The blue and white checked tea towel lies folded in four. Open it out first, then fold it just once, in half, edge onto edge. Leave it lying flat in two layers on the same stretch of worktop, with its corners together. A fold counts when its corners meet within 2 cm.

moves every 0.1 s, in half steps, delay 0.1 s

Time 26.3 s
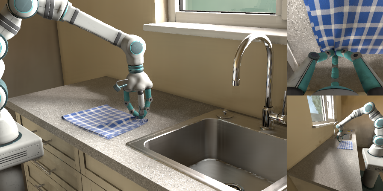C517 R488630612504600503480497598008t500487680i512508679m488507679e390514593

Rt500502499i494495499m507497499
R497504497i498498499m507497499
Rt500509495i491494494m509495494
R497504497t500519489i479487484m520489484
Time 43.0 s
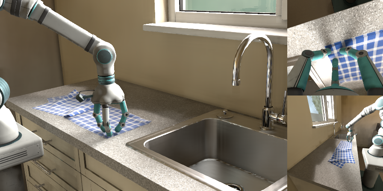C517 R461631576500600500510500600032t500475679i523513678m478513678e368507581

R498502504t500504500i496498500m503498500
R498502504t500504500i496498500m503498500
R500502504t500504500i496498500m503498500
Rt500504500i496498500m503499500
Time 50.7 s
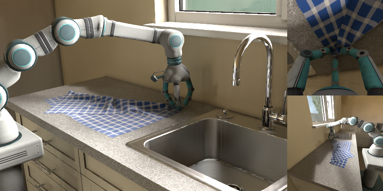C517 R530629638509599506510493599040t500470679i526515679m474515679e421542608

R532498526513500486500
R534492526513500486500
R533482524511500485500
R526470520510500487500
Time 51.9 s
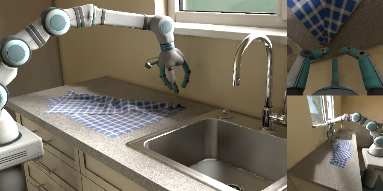C517 R526613649518598513519484597040t500470679i526515679m474515679e412531608

R396484501489516519500
R394488500491518516500
R394490500494518513500
R394494502496518509500
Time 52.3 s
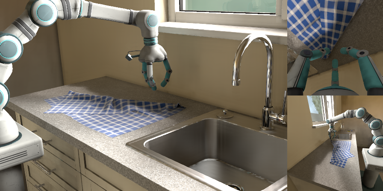C517 R503609648507600504533494594040t500470679i526515679m474515679e400522607

R394498500497518507500
R394500502498518505500
R392500501498518504500
R393500500500518504500
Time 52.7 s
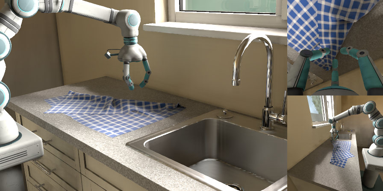C517 R480608649503600501546497589040t500470679i526515679m474515679e384513602

R394500500500518504500
R394502500498518504500
R394504500498518504500e439476461
R394506500499518502500
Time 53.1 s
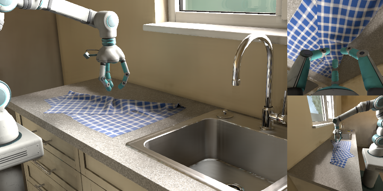C517 R456609649502600501558498581040t500470679i526515679m474515679e368507593

R395510503499518502500
R396512501500520504500
R394512500500520504500
R394512500501518503500
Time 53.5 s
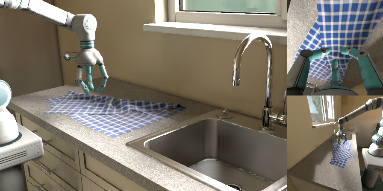C517 R433611649502600500569499572040t500470679i526515679m474515679e356504583

R396514501499518502500
R396516501498520504500
R399516500500518504500
R408520500501516503500
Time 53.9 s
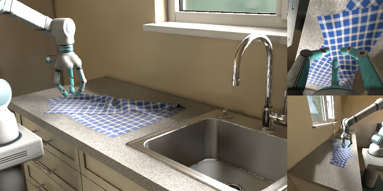C517 R410614650501600500579499561040t500470679i526515679m474515679e348505570

R418526502501514503500
R436538502501508503500
R456548500
R478536501
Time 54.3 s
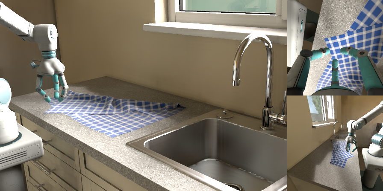C517 R392620650501600500585499553040t500470679i526515679m474515679e348506562

hold
R499500502
hold
R500500500
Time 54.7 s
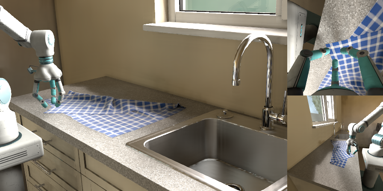C517 R389625650500600500585500553040t500470679i526515679m474515679e349506563

R498514499
R495530498
R497532497
R499522497t500503500i497498500m503498500
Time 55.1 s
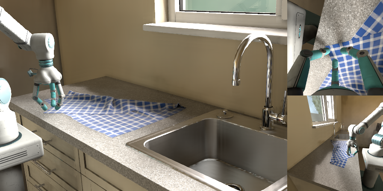C517 R388629650500600500585500553040t500470679i526515679m474515679e349506564

R500512500t500505500i496497500m505497500
R502504501t500505500i496498500
R502504501t500505500i496498500m505498500
R502504501t500505500i496498500m505498500
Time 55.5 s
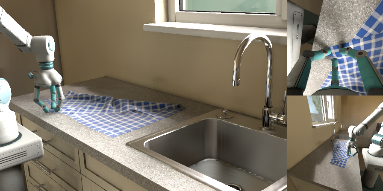C517 R389631650500600500585500553030t500475679i522512679m479512679e349506566

R502504501t500504500i496498500m504498500
R504504502t500504500i496498500m504498500
Rt500504500i496498500m504498500
R503504499t500504500i496498500m504498500
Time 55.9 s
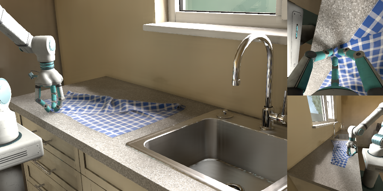C517 R389631650500600500585500553018t500481678i517510678m484509679e350506566

R503504499t500504500i496498500m504498500
R502504501t500504500m504498500
R504504502t500504501i497498501m504498501
Rt500504501i497498501
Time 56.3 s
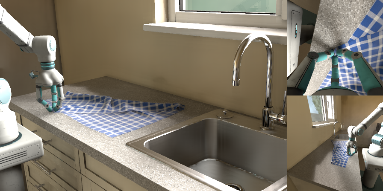C517 R390631650500600500585500553008t500487678i513507678m488506678e350506567

R502504501t500504500i496498500m504498500
R502506501t500506500i495498500m505498500
R504506502t500501499i495498499m502499499
Ri494497499
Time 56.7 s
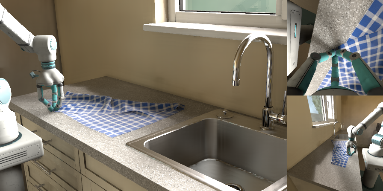C517 R390630651500600500585500553004t500489681i511506680m490506680e350506567

Rt500506497i495497497m506497497
Rt500517492i483491489m519490489
Rt500526485i473485478m530484478
Rt500530481i467481472m535481471
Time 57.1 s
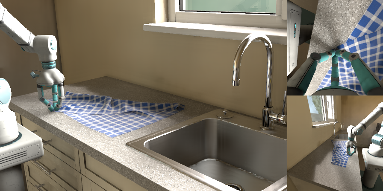C517 R391631651500600501585500553002t500489680i509505680m490505680e350506568

Rt500529481
R501506498
hold
R503488499
R505464502
R508448506
R506446505
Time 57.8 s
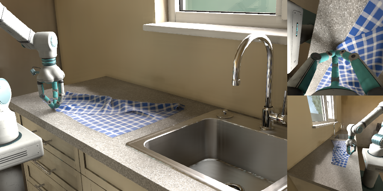C517 R391627651500600501585500553001t500490680i509505679m491506680e349506566

R505462504m534480471
hold
hold
hold
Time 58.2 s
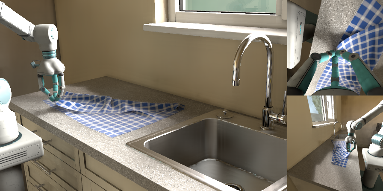C517 R392619652500600500585500553001t500490680i509505679m491506680e348506564

R528490506497488501500
R557480515494474504500
R571474528494474504500
R577472539495478502500i468481472
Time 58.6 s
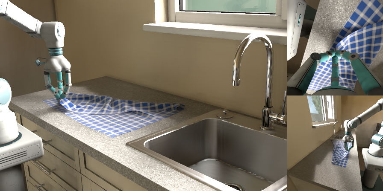C517 R400617654498600498578503563001t500490680i509505679m491506680e349505570

R579470549497480501500
R576472556497482501500
R572474563497484501500
R570478569497484501500
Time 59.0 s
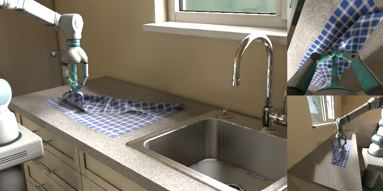C517 R417610666497600495568506573001t500490680i509505679m491505680e357504587

R565482574498486499500
R559488577500486500500
R554492584499486502500
R548494588499486502500
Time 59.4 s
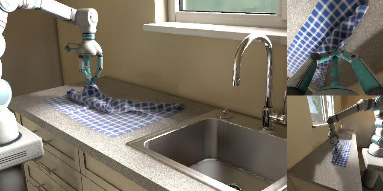C517 R431607682496600493559508580001t500490680i508506679m491505680e367508605

R543500590499486502500
R537504593500488500500
R530510595500488500500
R524510597501486498500
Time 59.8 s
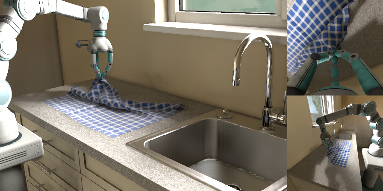C517 R440607702495599490551511586001t500490680i508506679m491505680e377518623

R518516596504486495500
R514520596508486493500
R507524595510486487500
R504528594512486483500
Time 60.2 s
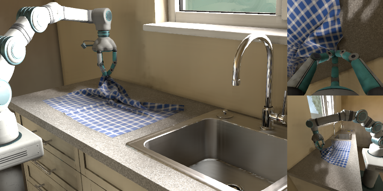C517 R444611724500600492541507591001t500490680i508506679m490505680e383532640

R497532593515484482500
R494538590515482482500
R492544584513482482500
R489548576509482484500
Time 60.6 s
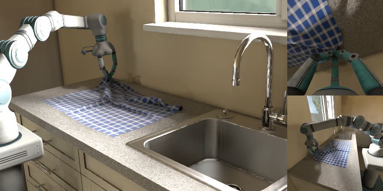C517 R444618744513599501530495595001t500490680i508506679m490505680e381543649

R489550559506482487500
R489548539504484491500
R493528521504490495500
R497508507
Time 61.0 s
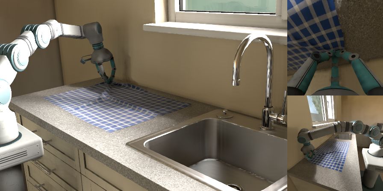C517 R442629755520598506518490598001t500490680i508506679m490505680e379552656

R500502500
hold
hold
hold
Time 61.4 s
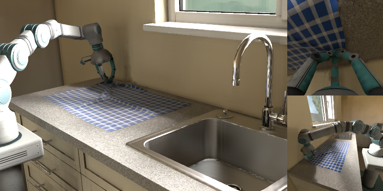C517 R442629756520598507517489598001t500490680i508506679m490505680e378551656

hold
Rt500526482i471482474m532482473
Rt500511490i485490486m517490485
Rt500491497i506503497m496503496
Rt500482499i517509500m485510499
Rt500480502i519511502m482511501
Rt500487502i515508503m485509503
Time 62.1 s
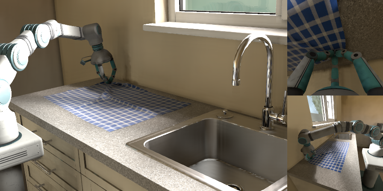C517 R442629756520598507517489598006t500486676i510506676m489505676e378551656

Rt500496501i509505502m491505502
Ri505502501m499501501
Rm500501500
Rt500504498i496497498m505497498
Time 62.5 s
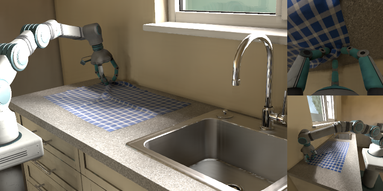C517 R442629756520598507517489598043t500469679i527516679m472516679e378551655

Rt500507497i490494496m508495496
Rt500508497i488493495m511494495
hold
Ri497498499m503498499
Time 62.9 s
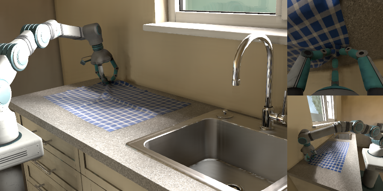C517 R442629756520598507517489598028t500476676i520511676m480512676e378551656

Rt500499501i501501502m498501502
Rt500498502i503502503m496502503
R498498505i503502502
R496500518502500496500t500499501i502501501
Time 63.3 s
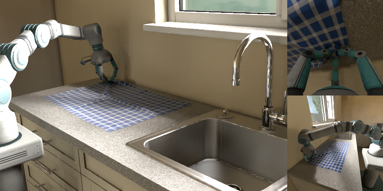C517 R442629756520598507517489598023t500477676i518510676m482511675e378551656

R494500528504500495500i502501501m498501501
R492500536505500494500
R493496541508500493500t500499501i502501501m498501501
R492494542508498493500
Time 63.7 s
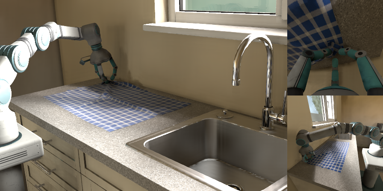C517 R441629761523597510516486598029t500476678i521512677m479512677e377555658

R493484539510498493500
R493476530510500493500t500496500i504502501m497502501
R496456523510500493500m496502501
R498442514509498495500i503502501
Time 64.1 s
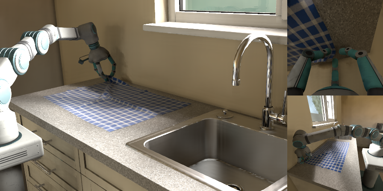C517 R439626770528595516515479597032t500474679i522513678m477513678e375559661

R499444508507498499500
R498468504t500499500
hold
hold
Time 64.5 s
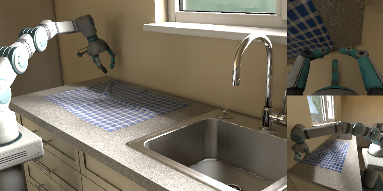C517 R439615772530593521514474596039t500471679i525515679m474515679e375556660

hold
R497494457492498512500t500490500i509505500m492505500
R497488415483494523500t500485500i514508500m487507500
R498480398481492527500i512507500
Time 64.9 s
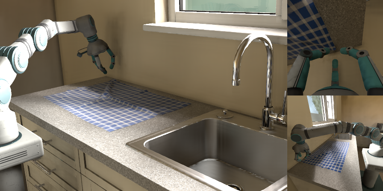C517 R438616769526595518514478596043t500468679i527516679m473516679e375553658

R493488398479492528500m493504500
R496490397481492522500
R494496396485492518500
R493496394488494512500
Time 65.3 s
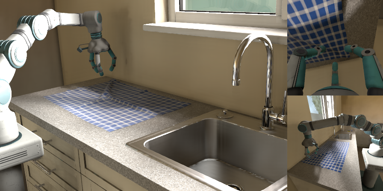C517 R437613746508599507510492599069t500455679i539522679m461522679e379540648

R493500394491494509500
R493502394495494506500
R494504392495494502500
R492506391496492500500
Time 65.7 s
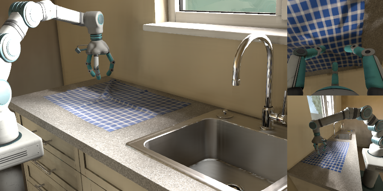C517 R435613723501600502506498600070t500455679i539522679m461522679e377525633

R492506391497492501500
R494506392497494501500
R493506394497494501500
R493506394497492501500
